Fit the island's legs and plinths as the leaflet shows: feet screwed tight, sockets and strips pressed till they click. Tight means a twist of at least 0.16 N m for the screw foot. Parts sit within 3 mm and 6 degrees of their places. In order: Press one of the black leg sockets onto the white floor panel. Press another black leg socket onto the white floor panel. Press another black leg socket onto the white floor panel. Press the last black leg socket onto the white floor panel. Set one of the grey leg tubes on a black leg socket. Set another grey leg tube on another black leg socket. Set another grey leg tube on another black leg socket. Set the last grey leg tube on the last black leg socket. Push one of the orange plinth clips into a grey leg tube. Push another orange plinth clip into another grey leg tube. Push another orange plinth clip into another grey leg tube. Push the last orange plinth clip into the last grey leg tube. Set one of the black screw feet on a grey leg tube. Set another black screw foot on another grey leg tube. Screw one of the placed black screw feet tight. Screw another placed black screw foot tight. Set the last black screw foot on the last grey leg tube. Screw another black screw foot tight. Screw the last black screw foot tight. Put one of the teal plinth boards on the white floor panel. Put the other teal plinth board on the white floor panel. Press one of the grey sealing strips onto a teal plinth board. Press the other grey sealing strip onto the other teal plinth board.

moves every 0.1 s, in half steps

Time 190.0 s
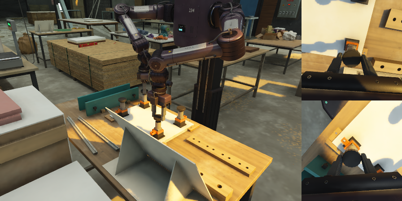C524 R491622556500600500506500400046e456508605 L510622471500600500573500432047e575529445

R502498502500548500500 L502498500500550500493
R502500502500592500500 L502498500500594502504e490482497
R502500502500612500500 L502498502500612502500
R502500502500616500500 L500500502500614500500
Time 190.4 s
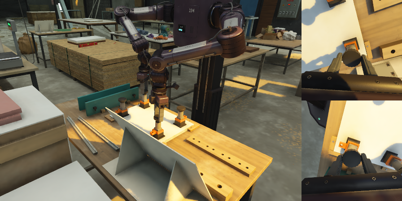C524 R491622555500600500450500414046e456512607 L510622471500600500523500403047e574526444

R502500502500616500500 L500500502500616500500
R502500502500616500500 L502498502500616500500e486478499
R502500502500616500500 L502498502500616500500
R502500502500616500500 L502500502500616500500
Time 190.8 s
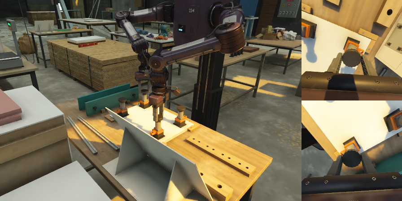C524 R491622555501600500401501484046e457518612 L510622471500600500439500421047e572522444

R502498502500616502500e504516506 L502498502500616500500
R504500502500616502500 L502498502500616500500
R502500502500616500500 L502500502500616500500e482476503
R502500502500616500500 L504500502500616500500
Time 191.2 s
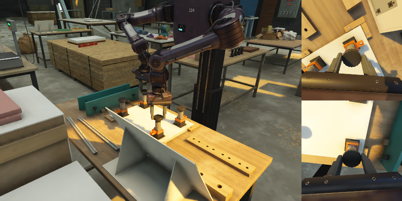C524 R491622555500600499426500567046e458522614 L510622471500600500400500497047e569517444

R502500502502616500500 L504498502500616498500
R502500502502614500500e502514502 L504498502500616498500
R502500502500616500500 L504498502498616500500e478474507
R502498502500616500500 L504498502498616500500
